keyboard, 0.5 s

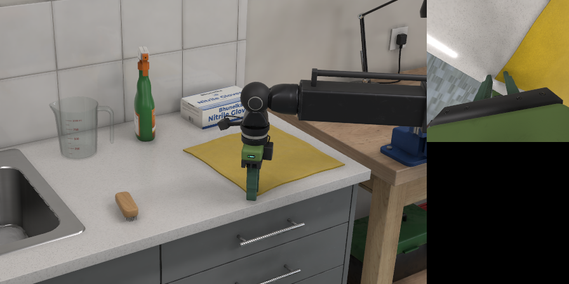R 114 852 1559, 1 100 5, 18 -5 98, 31. Camera 1777, 1 42 91, 100 -2 0

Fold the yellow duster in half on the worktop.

> d2 w7 x22
